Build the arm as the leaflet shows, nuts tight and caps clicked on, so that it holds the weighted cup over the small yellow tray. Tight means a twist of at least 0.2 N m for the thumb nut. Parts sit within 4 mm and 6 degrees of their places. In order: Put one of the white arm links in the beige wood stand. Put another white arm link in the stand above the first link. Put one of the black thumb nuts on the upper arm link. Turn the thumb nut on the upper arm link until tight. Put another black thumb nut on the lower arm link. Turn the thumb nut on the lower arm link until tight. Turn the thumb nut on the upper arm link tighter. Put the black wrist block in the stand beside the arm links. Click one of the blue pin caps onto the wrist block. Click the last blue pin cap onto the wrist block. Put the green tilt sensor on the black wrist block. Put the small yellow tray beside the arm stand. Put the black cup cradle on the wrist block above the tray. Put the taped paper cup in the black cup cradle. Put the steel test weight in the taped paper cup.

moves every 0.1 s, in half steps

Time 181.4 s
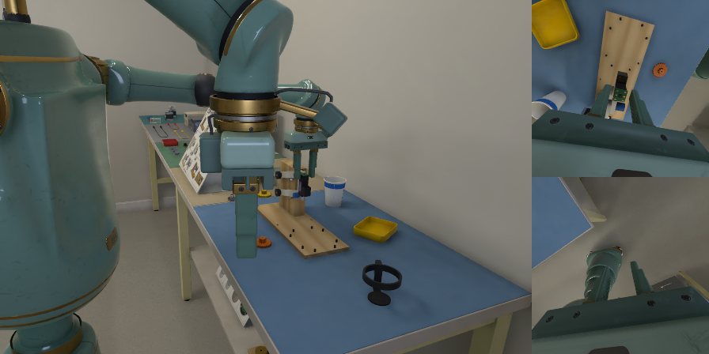C517 R495547345499600500507500400036e444462303 L530576502501600500408501461034e459520522

L498452499
L498442499
L498446499500502500508
L498462499501504503500
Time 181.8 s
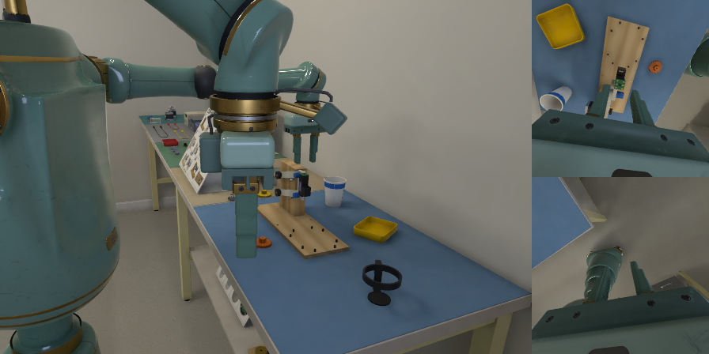C517 R495547345499600500507500400036e444462303 L530564501501600500408501462042e459515522

L499478502499504502509
L499492502500504500500
hold
hold
hold
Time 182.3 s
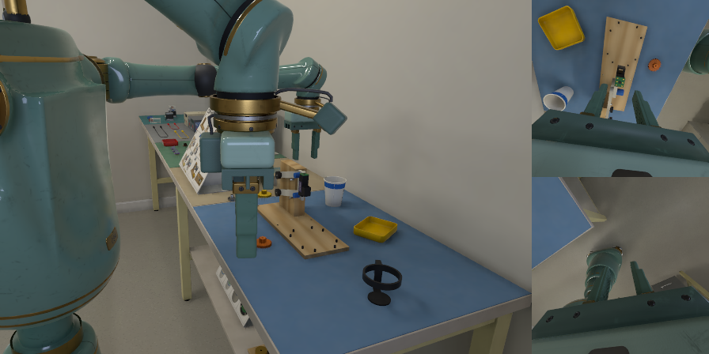C517 R495547345499600500507500400036e444462303 L529563502501600500407501464045e459513522

B501500499
L500498500 B503503496
B507506493
B511509489
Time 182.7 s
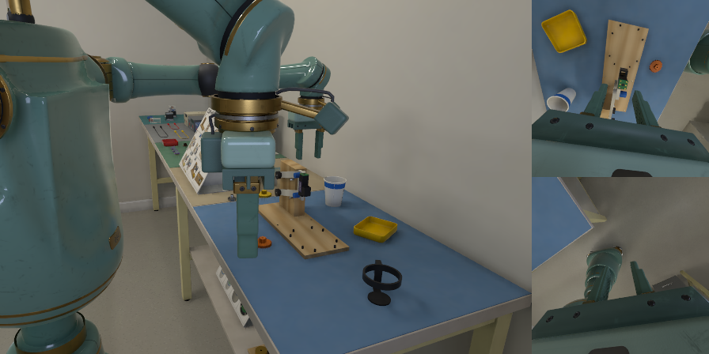C517 R495546345499600500506500400036e444462304 L533562501501600500406501465045e462513523

B514512485
B517515482
B519518479
B522520477
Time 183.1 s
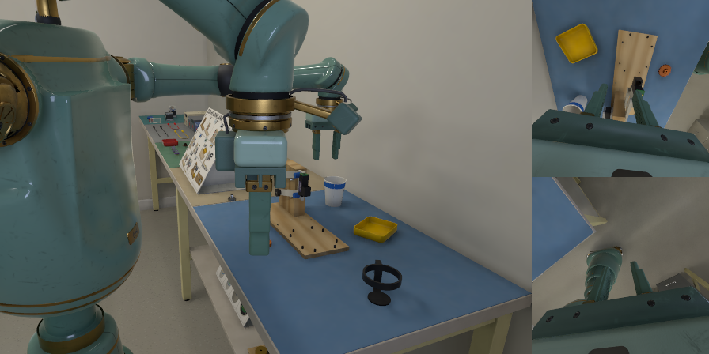C517 R499547347499600500500500400036e445462308 L545562500501600500404501471045e475513526

B524521475
B526522473
B526522472
B527523472
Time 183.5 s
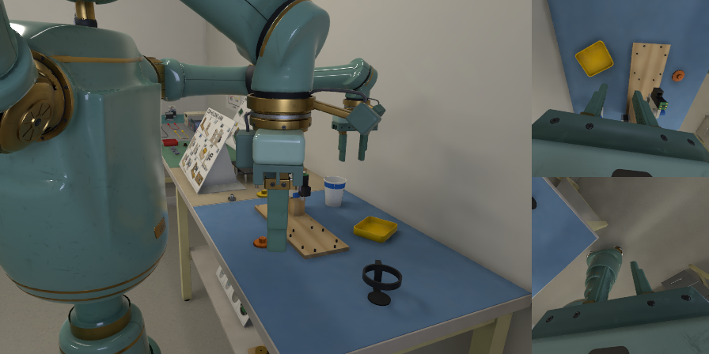C517 R504547348499600500491500400036e447462314 L563563498501600500402501479045e494513529

B527523473
B526523473
B524521474
B522519476
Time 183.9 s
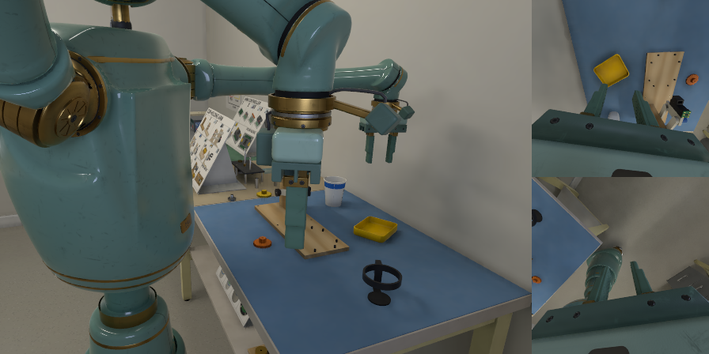C517 R509547350499600500483500401036e449462321 L580563494501600500401500487045e514513530

B520518479
B518516482
B515513485
B511510488
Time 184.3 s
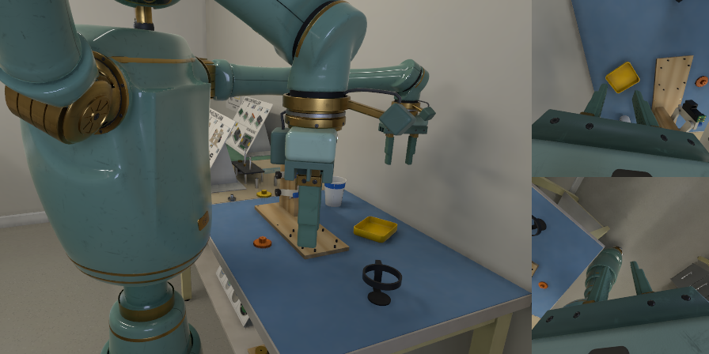C517 R513547351499600500478500402036e451462325 L591563491500600500400500492045e528513530

B507506492
B504503496
hold
hold
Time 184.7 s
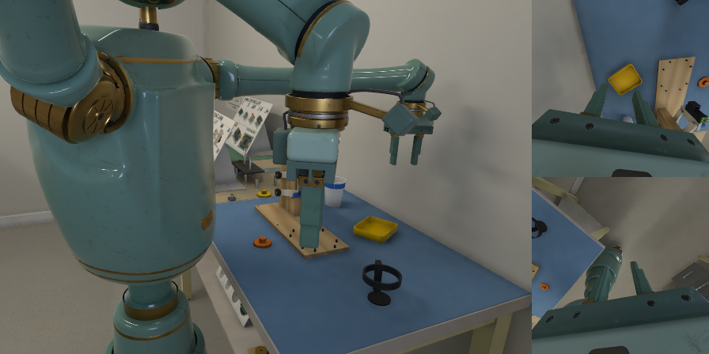C517 R513547351499600500477500403036e452462326 L593563490501600500400501493045e532513530

L499502502500502500519
L494518511500516500500
L489540521500532500517
L483568536500548500500
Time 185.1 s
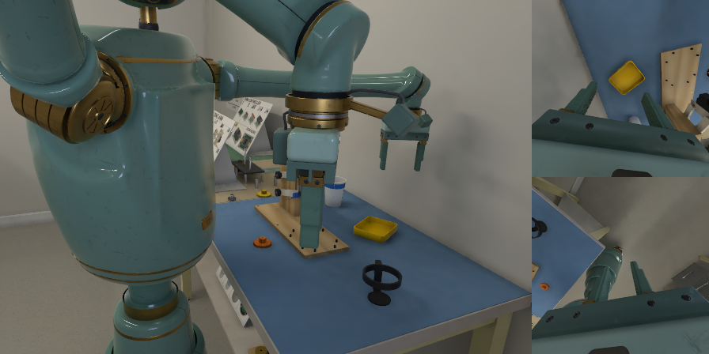C517 R513547351499600500477500403036e452462326 L591569493501600500401501510079e531516532

L477588547500562500522
L475596552500568500500
L477594551501566498509
L485584537501548498500
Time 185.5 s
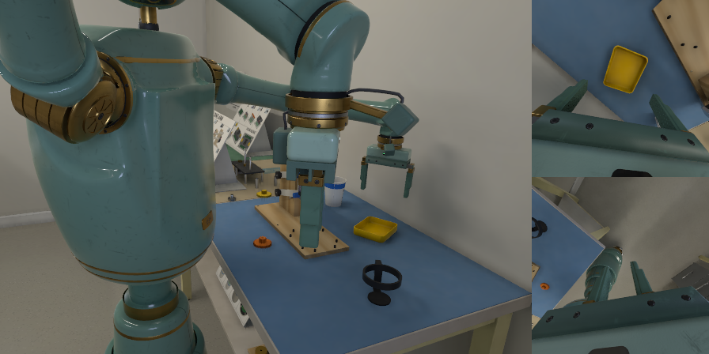C517 R513547351499600500477500403036e452462326 L586590504501600500417500556110e525528541

L491572520500528500500
L495552509500512500500
L498532504
L499516502
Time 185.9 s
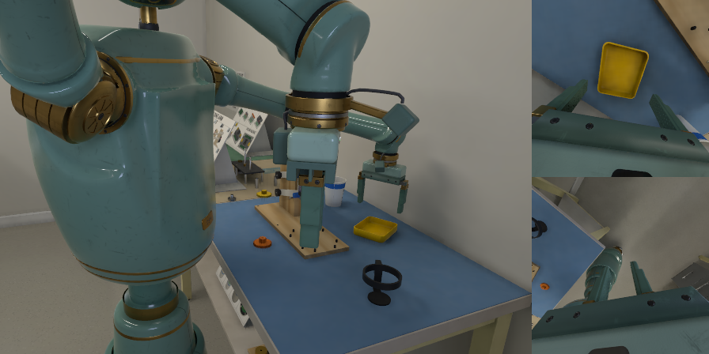C517 R513547351499600500477500403036e452462326 L586600506500600500422500563110e523534541

hold
hold
hold
L498498499
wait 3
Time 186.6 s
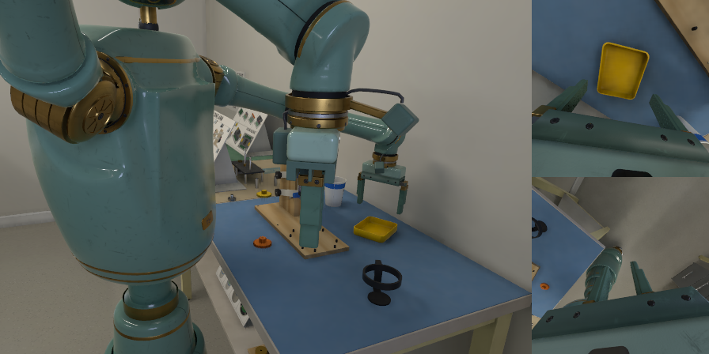C517 R513547351499600500477500403036e452462326 L585600506501600500422500562110e523534541

L499524497
L499550497
L499562497
L500558500
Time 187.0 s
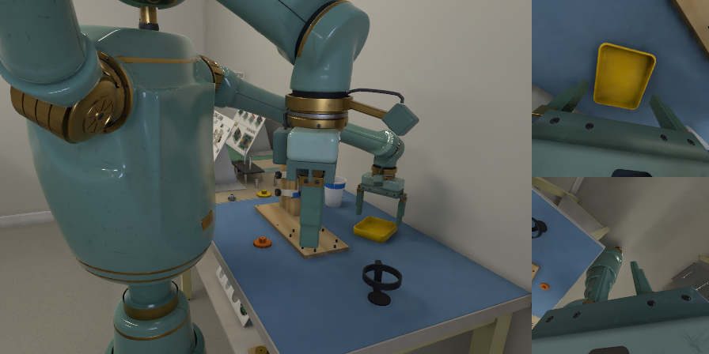C517 R513547351499600500477500403036e452462326 L586611505500600500422500562110e523538538

L499548497
L498534499
L500518500
hold
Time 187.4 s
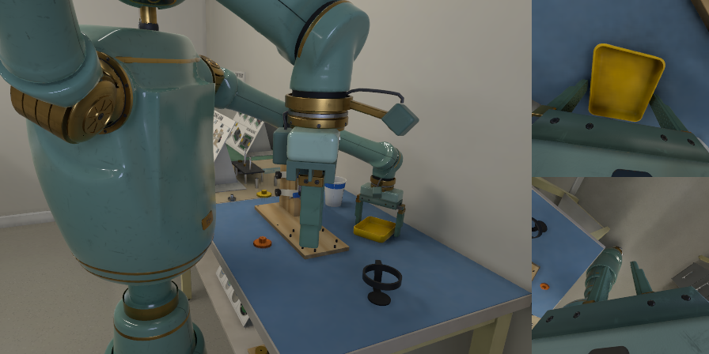C517 R513547351499600500477500403036e452462326 L586617505500600500422500562110e523542535

L500500500
L500500500500500500478
hold
L500498500
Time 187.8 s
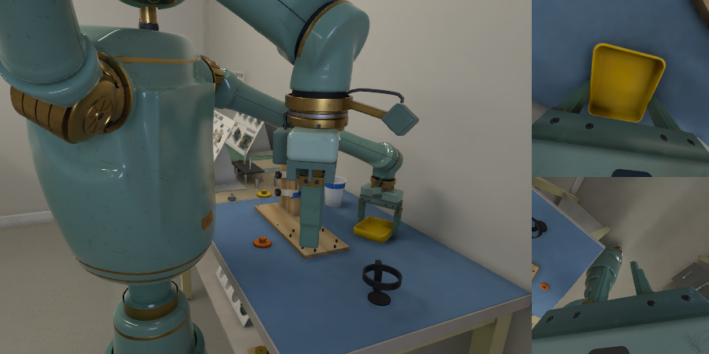C517 R513547351499600500477500403036e452462326 L586617505500600500422500562093e523542535

hold
hold
L500498500500500500492
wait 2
L497480501
L497458501
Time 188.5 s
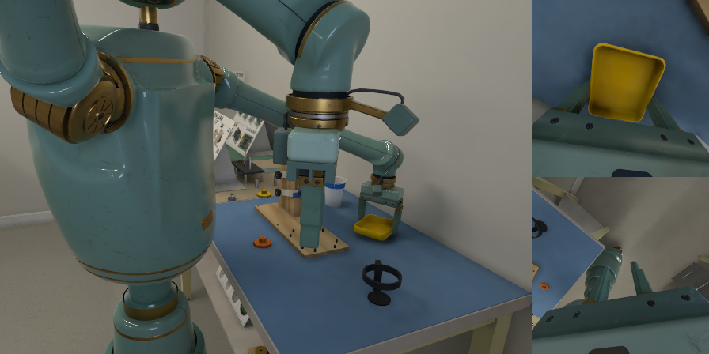C517 R513547351499600500477500403036e452462326 L586614505501600500422501562093e523541536

L500444500e504468518
L500442500
L498454499
L498470499
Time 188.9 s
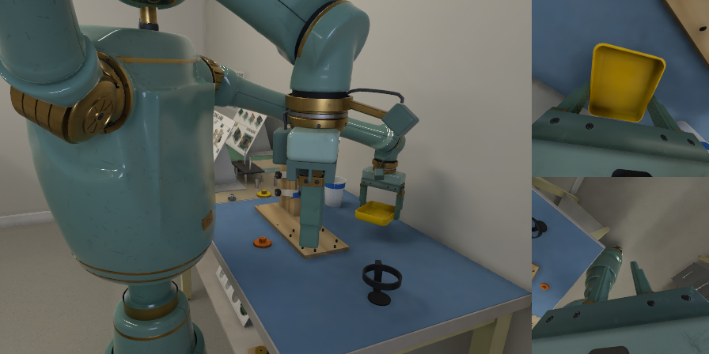C517 R513547351499600500477500403036e452462326 L586604505501600500422500562093e523535539

L499484502
L497492501
hold
hold
hold
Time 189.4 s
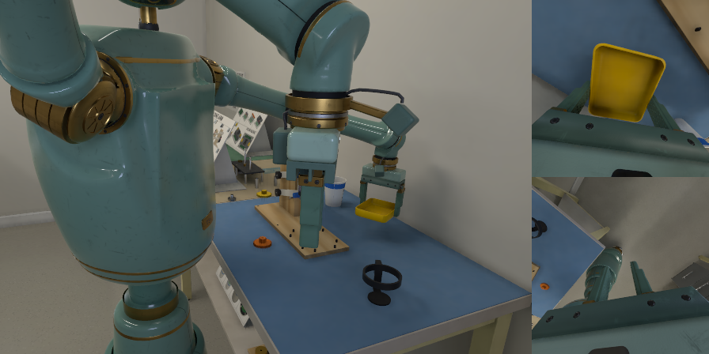C517 R513547351499600500477500403036e452462326 L585602505500600500422500562093e523534540

L501480498500516500500
L498458499500534500500
L496436500500554500500
L496422500500570500500
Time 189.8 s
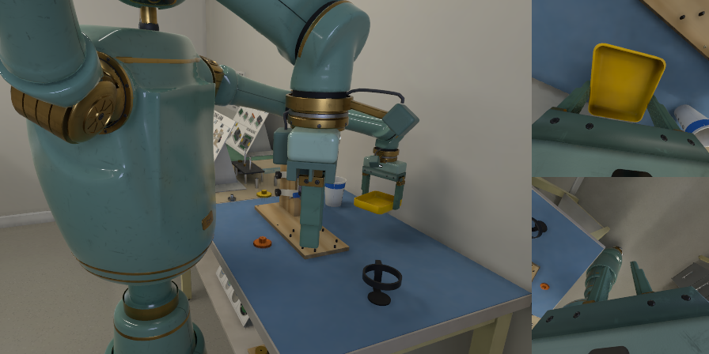C517 R513547351499600500477500403036e452462326 L585594505501600500439501579093e523531542

L498412499499578502500
L499410497499578502500
L497406496500580500500
L490406493500580500500
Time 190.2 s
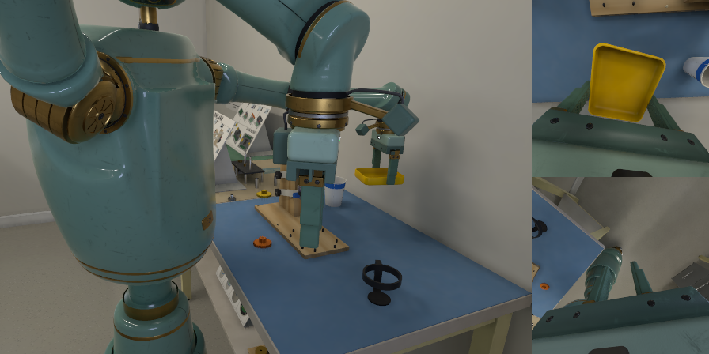C517 R513547351499600500477500403036e452462326 L585575505501600499495501600093e524525544

L476412485501580503500
L459422476501578503500
L435438461499574502500
L414452448499570502500
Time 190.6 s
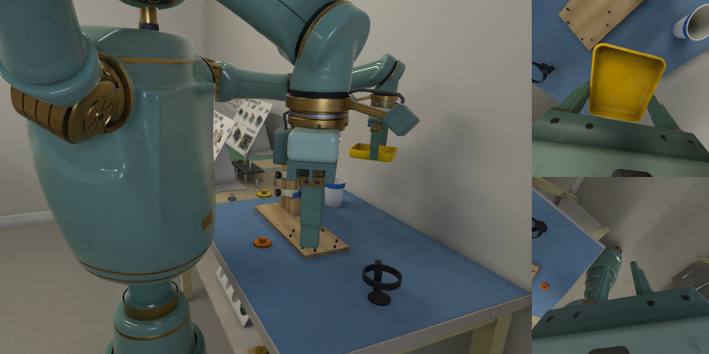C517 R513547351499600500477500403036e452462326 L576558500500600499552500586093e523519546

L402472441501558503500
L396492436501546503500
L395512433499540502500
L399530438498538504500
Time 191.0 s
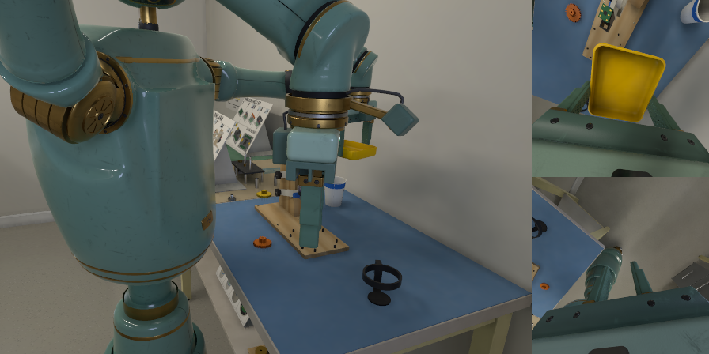C517 R513547351499600500477500403036e452462326 L554555486501600500580499560093e522518548

L413558447500532504500
L430584461501526503500
L461606479499518502500
L486616493497510501500
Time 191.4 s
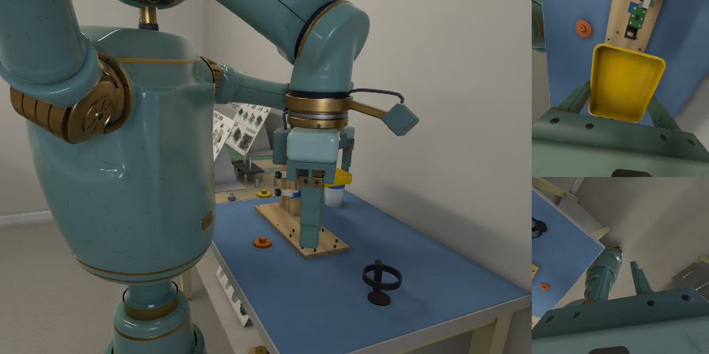C517 R513547350499600500477500403036e452462326 L540573478499600501591501542093e521529546

L496616503498506499500
L495610509
L492594511
L491578518500500500500
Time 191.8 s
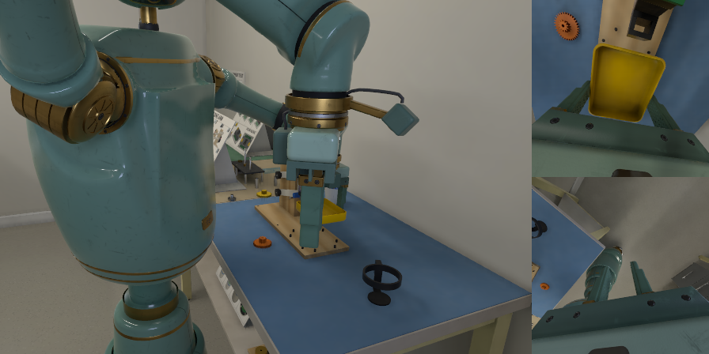C517 R513547351499600500477500403036e452462326 L539596479499600500592501539093e515543546

L490564519
L492556519
L492544516
L493530514
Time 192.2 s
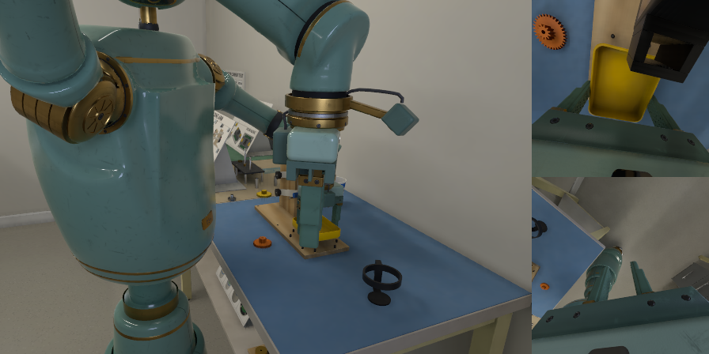C517 R513547351499600500477500403036e452462326 L537609483499600500592501539093e510548548

L495514509
hold
hold
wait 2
L497502501
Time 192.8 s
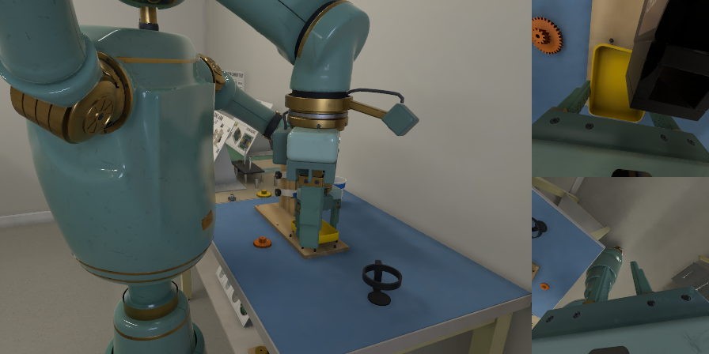C517 R513547351499600500477500403036e452462326 L537611484499600500592501539093e509549549

L497506501501502498500
L497510501
L498512499
L498512499
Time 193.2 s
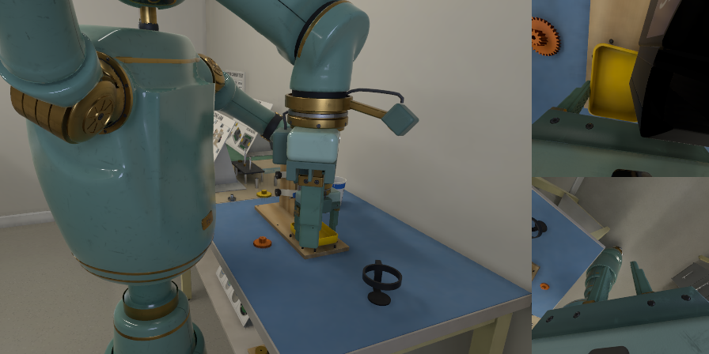C517 R513547351499600500477500403036e452462326 L536613484499600501592500539093e508550549

L500512500
hold
hold
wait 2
L499502502500500500515
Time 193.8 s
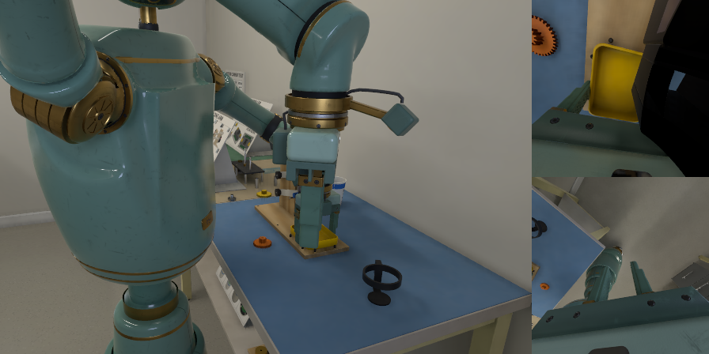C517 R513547351499600500477500403036e452462326 L536615484500600500592500538093e508551549

hold
hold
hold
hold
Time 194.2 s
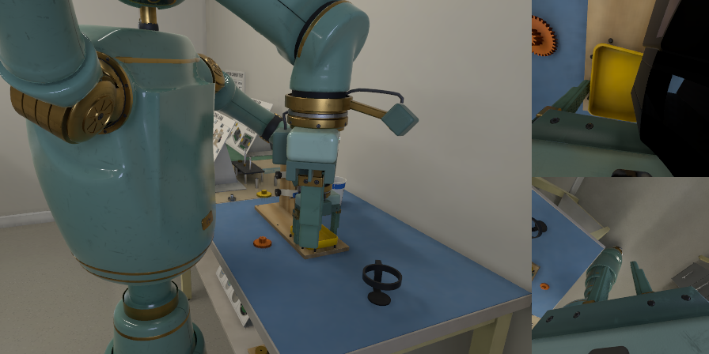C517 R513547351499600500477500403036e452462326 L536615484500600500592500539108e507551549

L500500500
L499494497
L501472494
L503450490
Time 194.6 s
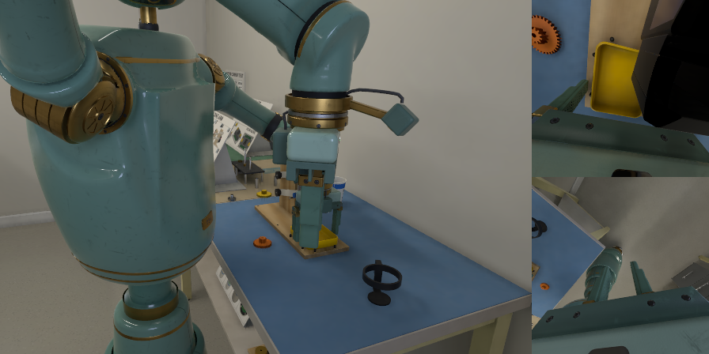C517 R513547351499600500477500403036e452462326 L537611483500600500592500538108e508550549

L504448488
L504460488
L502478492
L500492496
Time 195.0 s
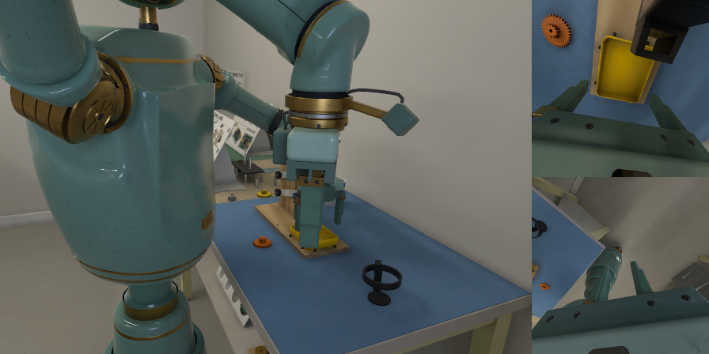C517 R513547351499600500477500403036e452462326 L537604481500600500592500538108e512546548

hold
L500500500
hold
hold
L502474492500482500500
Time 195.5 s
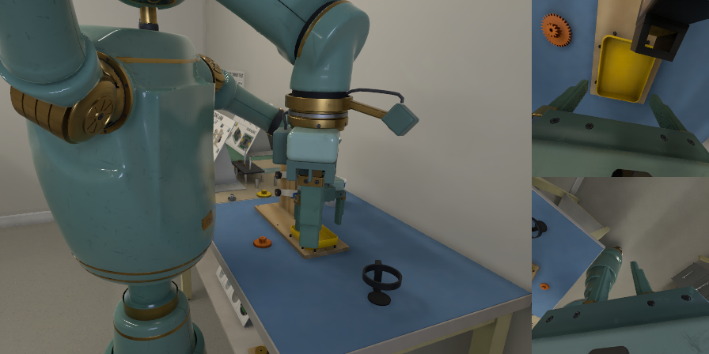C517 R513547351499600500477500403036e452462326 L537603481499600500592500540108e512546548

L508448481500464500500
L516426465500444500500
L522412450500428500500
L526410442500422500500
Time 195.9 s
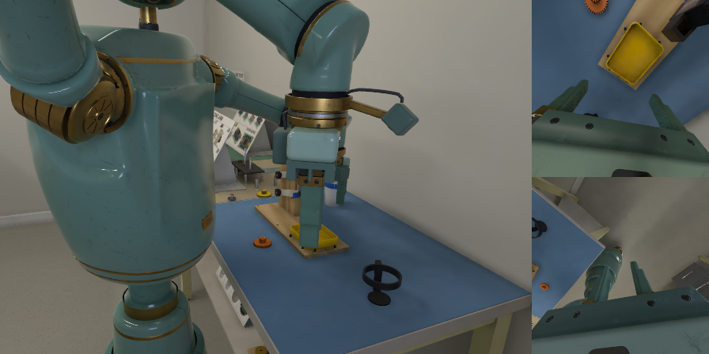C517 R513547351499600500477500403036e452462326 L541586472500600500564500577108e520539542

L528416438500420500497
L528432434500418500507
L529450427500418500500
L530468423498418499500
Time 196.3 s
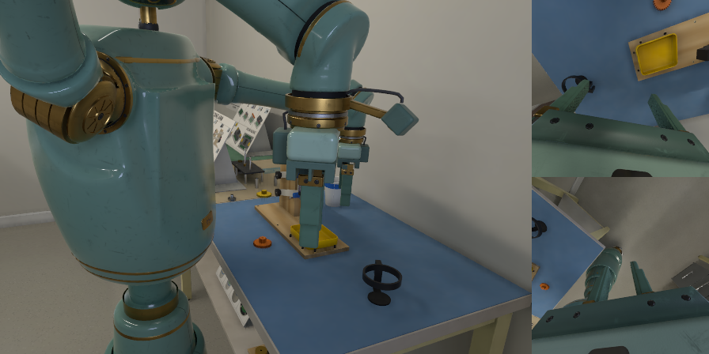C517 R513547351499600500477500403036e452462326 L548573456500600500507500600105e531526528

L530484421498418499497
L531498424500418500500
L532506427501418498500
L530514430499418497500
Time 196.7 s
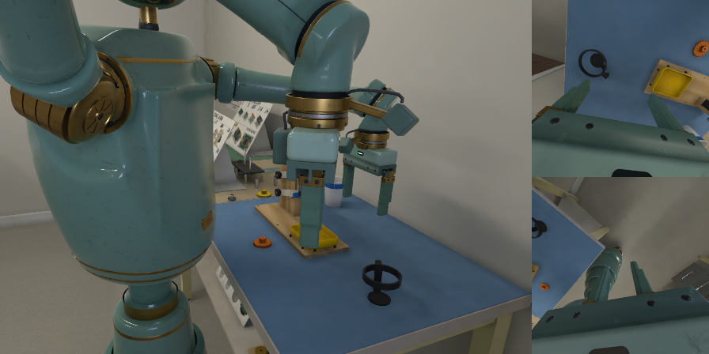C517 R513547351499600500477500403036e452462326 L555573439500600501447499585102e536520511

L527520435499418497500
L525528441498418499500
L523538444498420499503
L519550456499430497500
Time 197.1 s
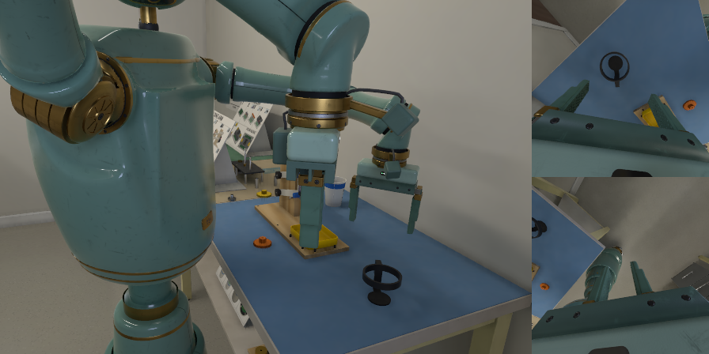C517 R513547351499600500477500403036e452462326 L561580426500600501408499539105e537520496

L514556469499442497495
L507552483498458499500
L501540494498476499500
L500522500498490499500
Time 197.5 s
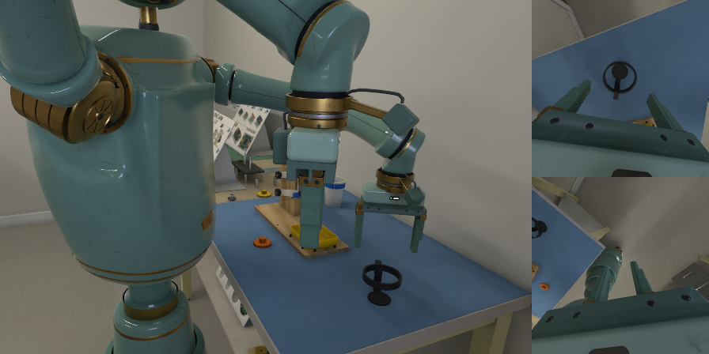C517 R513547351499600500477500403036e452462326 L562589423500600501401500513100e536525490

L500508500498496499500
L500502500
hold
hold
hold
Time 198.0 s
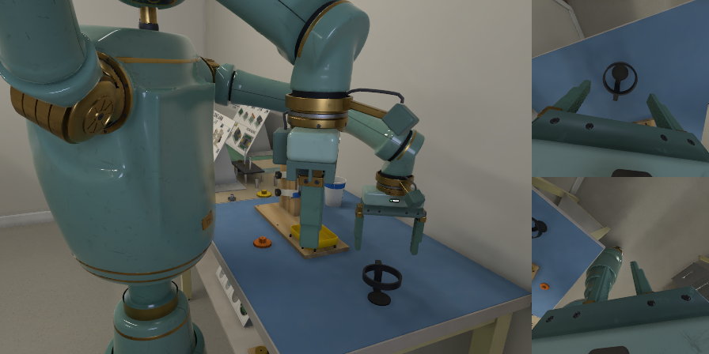C517 R513547351499600500477500403036e452462326 L563590423500600500401500512100e535525490

L500524500
L500550500500498500500
L498562499
L499558502
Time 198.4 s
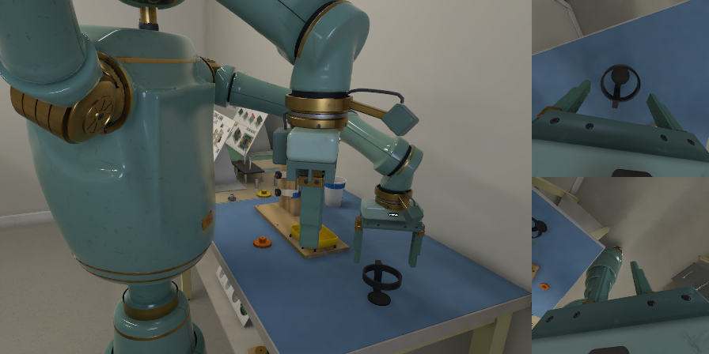C517 R513547351499600500477500403036e452462326 L563599423500600500401500511100e534531488

L499548502
L499534502
L497518501
L498506499
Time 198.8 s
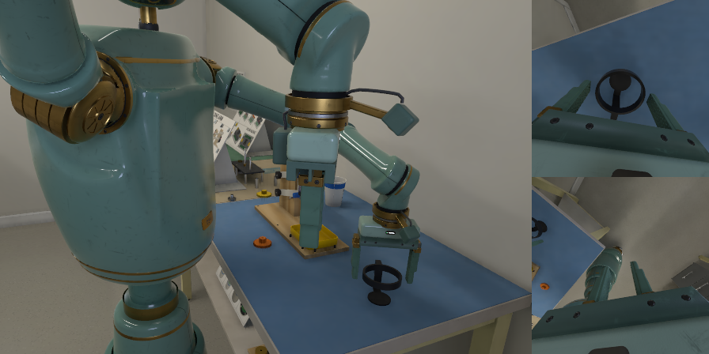C517 R513547351499600500477500403036e452462326 L563607423500600500401500511100e532535487

hold
hold
L500498500501500498473
hold
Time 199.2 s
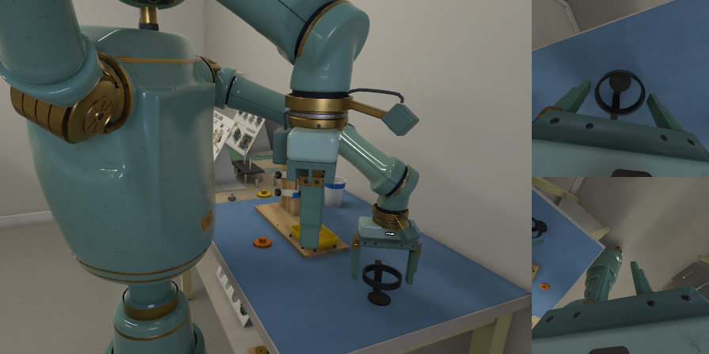C517 R513547351499600500477500403036e452462326 L563607423501600500401501511095e532535487

L500500500500500500500
L499500502
L499500502500500500491
hold
hold
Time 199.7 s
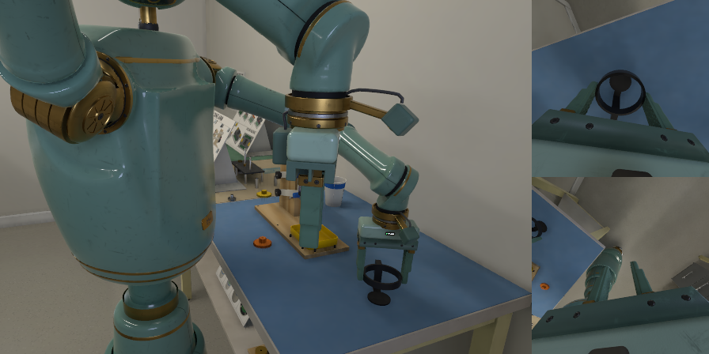C517 R513547351499600500477500403036e452462326 L563607423501600500401501511078e532535487

L500478500
L500454500
L498428499
L497416501
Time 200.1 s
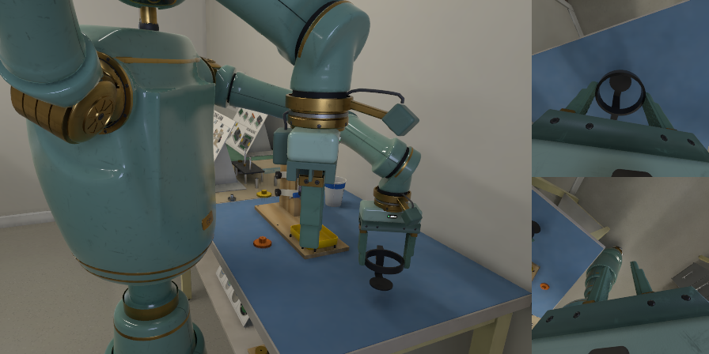C517 R513547351499600500477500403036e452462326 L563596423501600500401501511078e534531489

L494418503500498500500
L488430505501496503500
L486452504501494503500
L487470502
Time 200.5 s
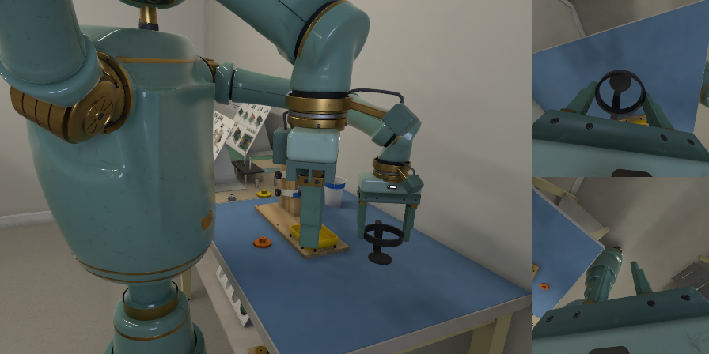C517 R513547351499600500477500403036e452462326 L560583424501600500400501508078e536522492

L492484502500496500500
hold
L497498501
hold
hold
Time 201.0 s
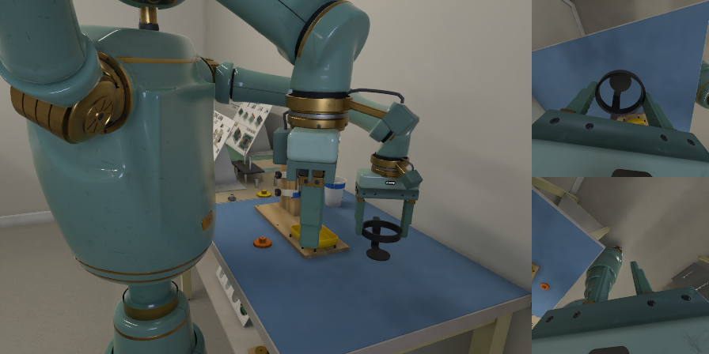C517 R513547351499600500477500403036e452462326 L560581424501600500400501506078e537521493

L500500500
B500501501
B499505510
B496512525
B492519542
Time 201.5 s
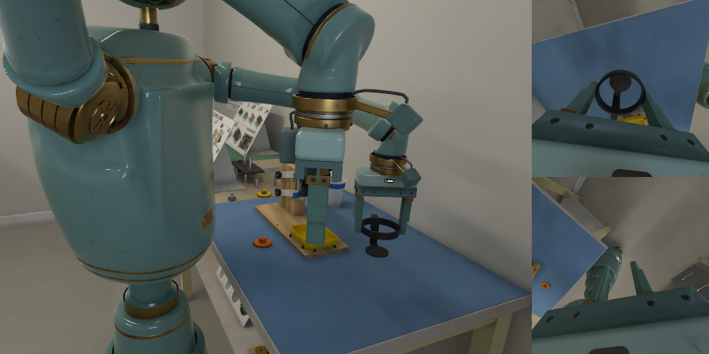C517 R516547355499600501481500402036e456462329 L560582430501600501400501503078e535521499

B490524554
B489527561
B489528561
B490525556
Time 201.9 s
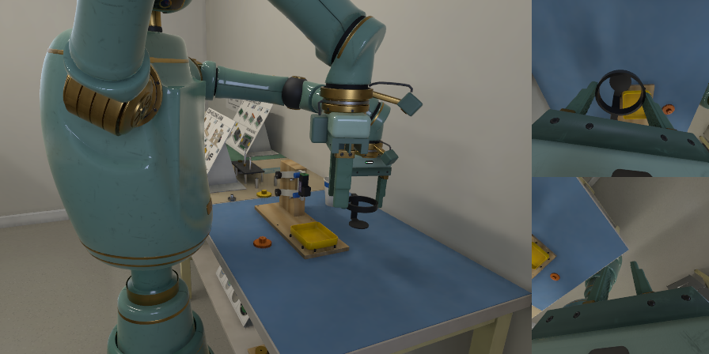C517 R528547384499600500498500400036e474462347 L559582465501600500401501485078e521521528

B492520544
B495513528
hold
hold
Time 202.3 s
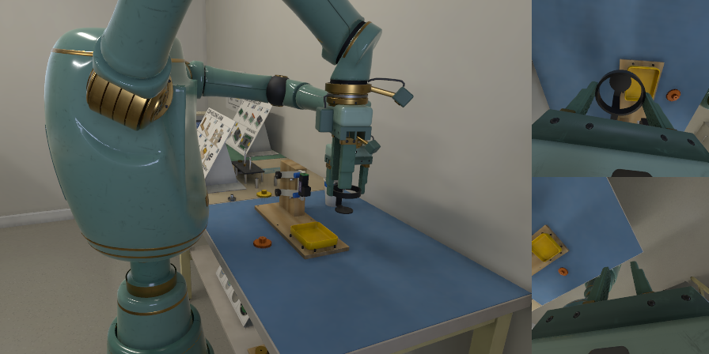C517 R532546399499600499507499400036e481462357 L555582483501600500403501476078e512521541

L481480492502496501500 B500500500
L458456498500490500500
L437430499500484500500
L425424492502480501500
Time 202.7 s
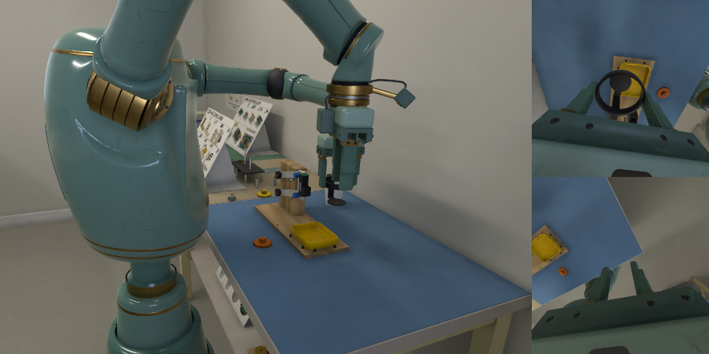C517 R532546399499600500507500400036e481462357 L547573482501600500405502469078e512514546

L439472491501484503500
L462530498501488503500
L478544511
L486528522
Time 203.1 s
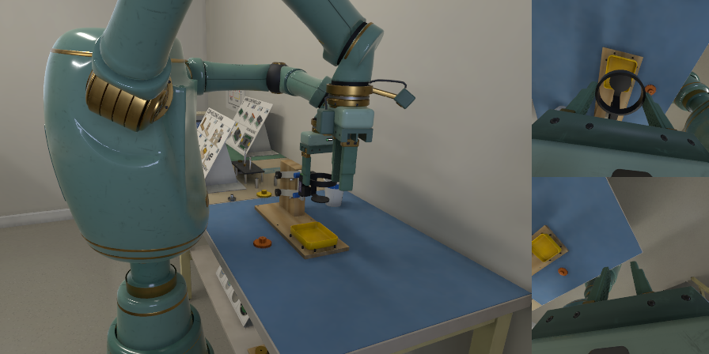C517 R533547399499600500507500400036e481462357 L538574481501600501408501461078e511512549

L491512518
L496504507
hold
hold
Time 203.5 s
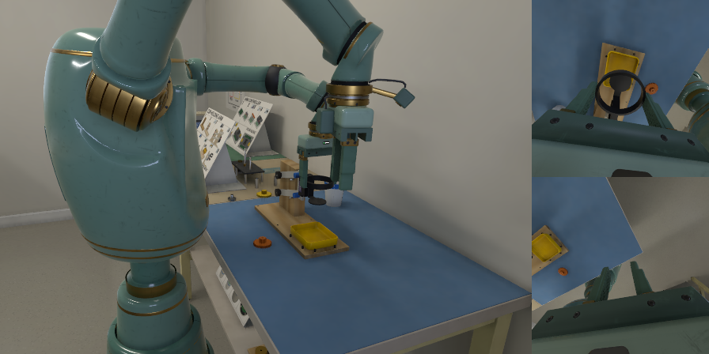C517 R532547399499600500507500400036e481462357 L537576484500600501408501461078e510514551

hold
hold
hold
hold
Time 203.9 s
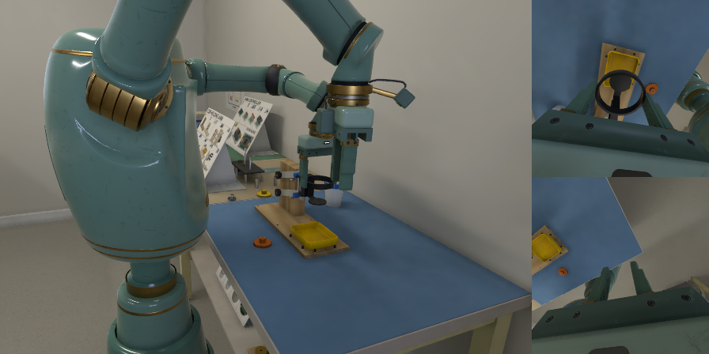C517 R532547399499600500507500400036e481462357 L537576484501600501408501461078e510514551

L494502508
L490508515498498499500
L492510511
L495512504500500500500
